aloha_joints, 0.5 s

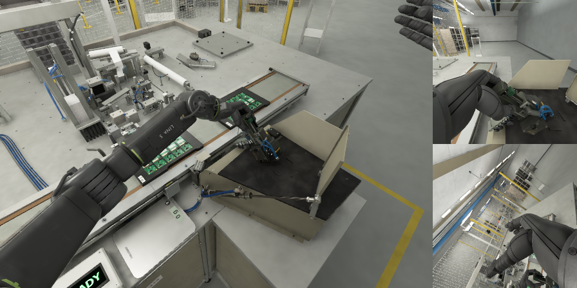R joints 26 60 12 126 73 -47 111, 496 -262 466, 41 90 15, 91 -40 -12, 81, tips 13 -10 103, 18 89 104, 3 89 105, -11 90 102, -24 88 86. L joints 58 11 -52 63 -104 47 -163, 635 -76 112, -19 -64 -75, -91 40 -11, 19, tips 13 -20 104, 19 -54 105, 4 -50 105, -11 -55 102, -24 -53 91. Torso joints 904. Camera 135 2 558, 68 3 -73, 5 -100 0
[1.013, 0.192, -0.914, 1.103, -1.809, 0.819, -2.848, 0.24, 0.013, -0.020, 0.104, 0.019, -0.054, 0.105, 0.004, -0.050, 0.105, -0.011, -0.055, 0.102, -0.024, -0.053, 0.091, 0.454, 1.039, 0.214, 2.203, 1.279, -0.814, 1.929, 1.00, 0.013, -0.010, 0.103, 0.018, 0.089, 0.104, 0.003, 0.089, 0.105, -0.011, 0.090, 0.102, -0.024, 0.088, 0.086, 0.904]

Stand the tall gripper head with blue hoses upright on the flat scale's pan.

[1.137, 0.195, -1.153, 1.313, -2.190, 0.863, -2.488, 0.05, 0.016, -0.052, 0.090, 0.017, -0.036, 0.098, 0.004, -0.039, 0.100, -0.010, -0.049, 0.100, -0.022, -0.052, 0.091, 0.448, 1.038, 0.219, 2.205, 1.279, -0.814, 1.927, 1.00, 0.013, -0.010, 0.103, 0.018, 0.089, 0.104, 0.003, 0.089, 0.105, -0.011, 0.090, 0.102, -0.024, 0.088, 0.086, 0.905]
